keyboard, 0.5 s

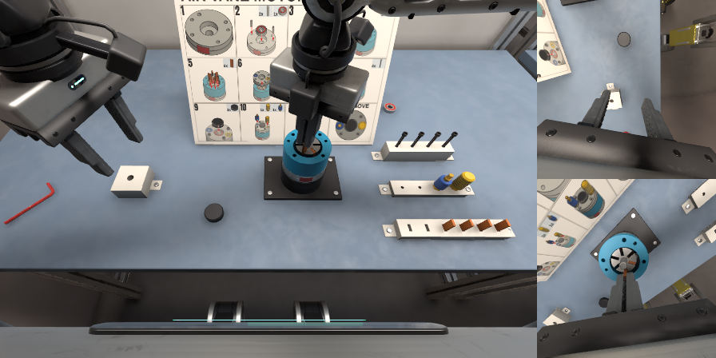R 60 288 266, 0 100 0, 87 0 -50, 3. L -199 244 204, 0 100 0, -36 0 -93, 50. Base. Head 0 57. Camera 437, 0 84 54, 100 0 0

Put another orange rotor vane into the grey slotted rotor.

R> d1 f8 s1 x3
